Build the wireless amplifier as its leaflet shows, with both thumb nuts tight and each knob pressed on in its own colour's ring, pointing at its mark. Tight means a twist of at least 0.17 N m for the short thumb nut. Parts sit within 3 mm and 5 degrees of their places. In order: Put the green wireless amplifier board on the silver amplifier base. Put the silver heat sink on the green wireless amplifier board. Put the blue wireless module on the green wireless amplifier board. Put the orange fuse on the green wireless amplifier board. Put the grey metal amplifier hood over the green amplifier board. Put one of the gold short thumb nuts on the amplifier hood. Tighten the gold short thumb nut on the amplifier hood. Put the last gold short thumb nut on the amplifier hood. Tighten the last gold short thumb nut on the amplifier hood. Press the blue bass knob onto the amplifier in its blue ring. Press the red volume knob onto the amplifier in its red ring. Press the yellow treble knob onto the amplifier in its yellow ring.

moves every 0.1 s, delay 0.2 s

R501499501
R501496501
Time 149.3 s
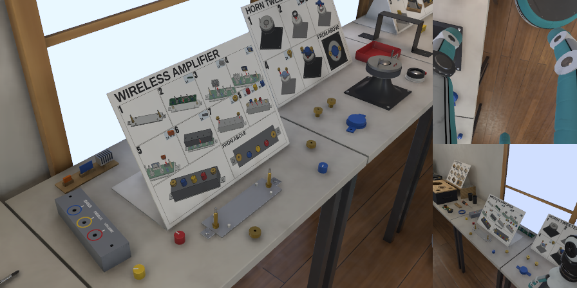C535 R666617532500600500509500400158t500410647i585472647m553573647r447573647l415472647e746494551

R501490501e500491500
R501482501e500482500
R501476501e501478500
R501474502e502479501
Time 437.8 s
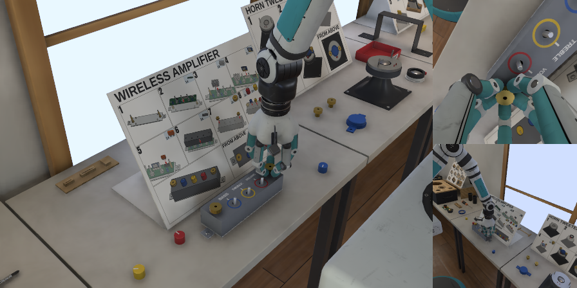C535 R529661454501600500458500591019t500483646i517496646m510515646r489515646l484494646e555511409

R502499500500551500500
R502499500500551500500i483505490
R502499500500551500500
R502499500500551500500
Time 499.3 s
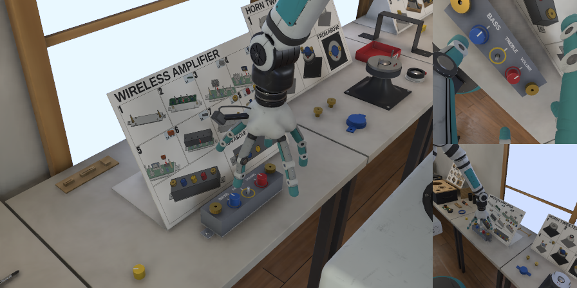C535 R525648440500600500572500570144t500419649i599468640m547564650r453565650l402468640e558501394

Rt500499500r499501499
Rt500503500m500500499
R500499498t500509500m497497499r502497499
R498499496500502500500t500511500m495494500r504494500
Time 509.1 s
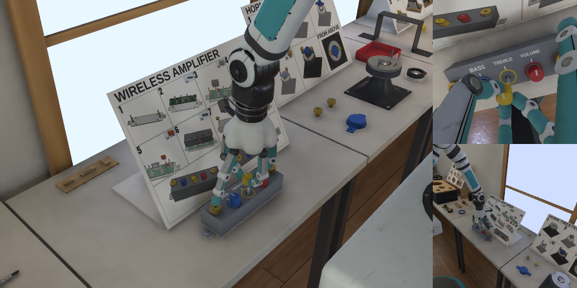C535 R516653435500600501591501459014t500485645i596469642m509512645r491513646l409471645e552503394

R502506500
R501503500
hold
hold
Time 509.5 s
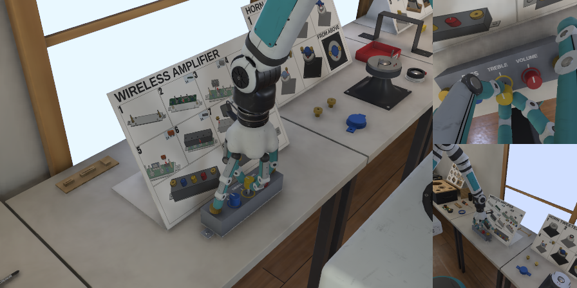C535 R516656436500600501591500458014t500485645i596469642m509512645r491513646l409471645e551505397

R501499499498500500500
R500500499497500500500
hold
R501500500499500500500
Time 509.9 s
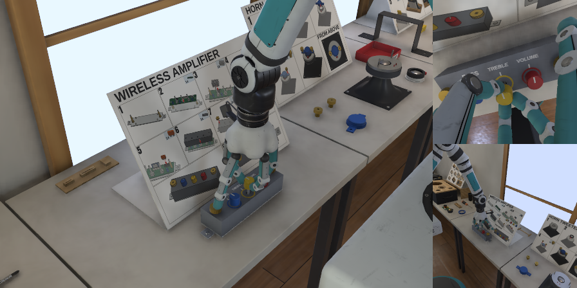C535 R516656436500600499591500458014t500485645i596469642m509512645r491513646l409471645e550506397

R501501500
R501502500
R501502500
R501501499
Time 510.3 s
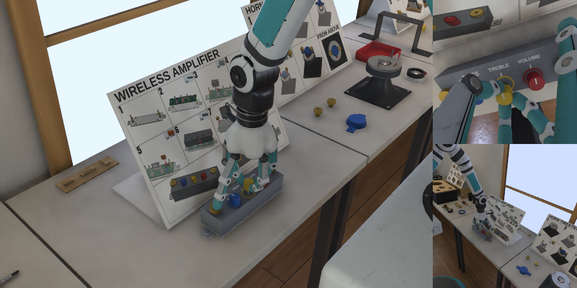C535 R516657436500600498591499458014t500485645i596469642m509512645r491513646l409471645e550506398

hold
hold
hold
Rt500511494m493491494r508491494
Rt500501500m500499500r500499500
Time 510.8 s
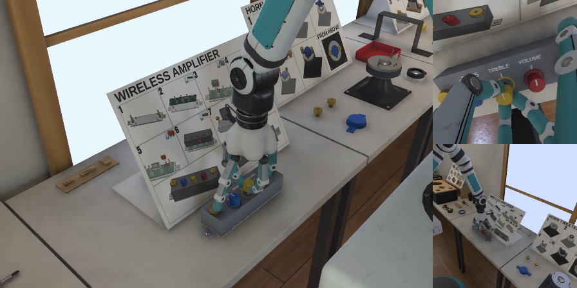C535 R516658436500600498591499458014t500485645i596469642m509512645r491513646l409471645e549507399

Rt500499500m500501500r500501500
hold
Rt500500499m500500499r500500499
Rt500500499m500501499r500501499
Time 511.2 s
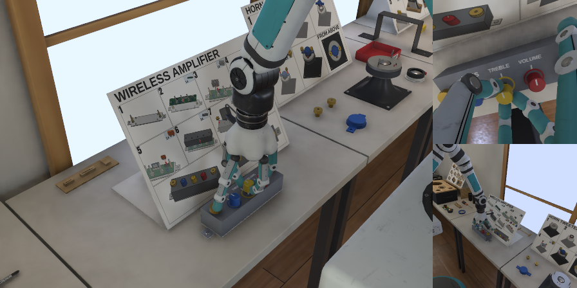C535 R516658435500600498591499458018t500483646i596469642m510514646r490514646l409471645e549507399

Rt500497499m502503499r498503499
Rt500497499
Rt500497500r498502500
Rt500498501i508497494m501502501l490496494
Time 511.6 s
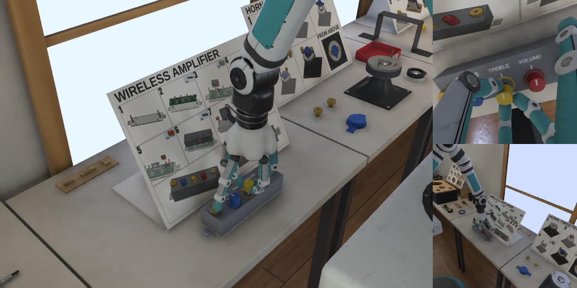C535 R516658435500600498591499458022t500481645i596469642m511515645r489516645l409471645e549507399

Rt500498501i512496491m501502501r499501501l487496492
Rt500498501i512496490l487496492
Ri510497492m501501501r499501501l489496492
Rl491497493
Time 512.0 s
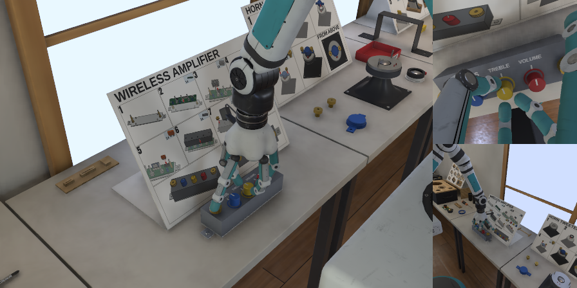C535 R516658435500600498591499458027t500479646i602467638m512517646r488517645l402468640e549507399

Ri504499497
R501500500500498501500l496499496
R501501500501495501500i501500499l496499496
R502501500501493500500
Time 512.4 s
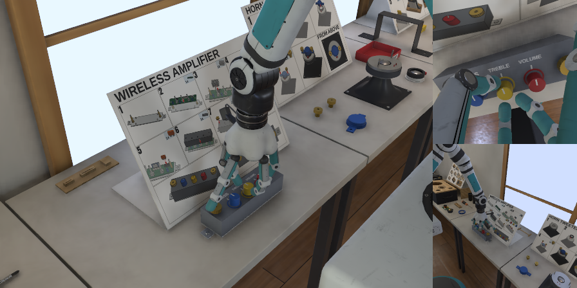C535 R516658436500600498591499459029t500478646i612464630m513519647r487518646l391464632e549507399

R501501500501493500500
R501502500501493500500
R501502500501492500500i502499498
R501501500501494500500
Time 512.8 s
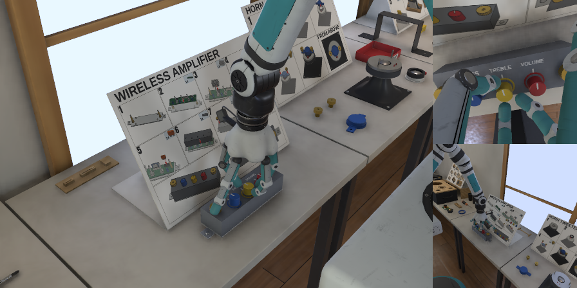C535 R516659436500600499595500468029t500478646i611464631m513519647r487518646l390464632e549507399

hold
Ri501500499
Rt500501500m499499500r501499500l497499497
Rt500504500m497496500r503496500
hold
Rt500504500m497496500r503496500
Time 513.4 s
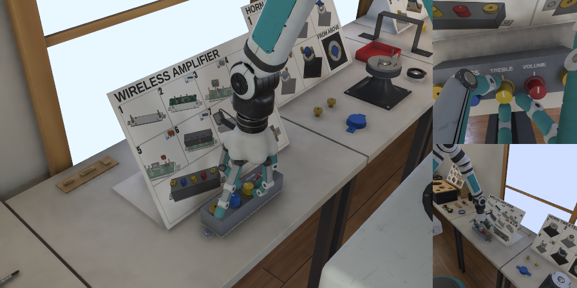C535 R516659436500600500597500474029t500478646i613463629m513519647r487518646l390464632e549507399

Rt500504500m497496500r503496500
Rt500504500m497496500r502498500
Rt500501500m499499499r501499499
Rt500509495i500499500m495492495r506492495l499499499
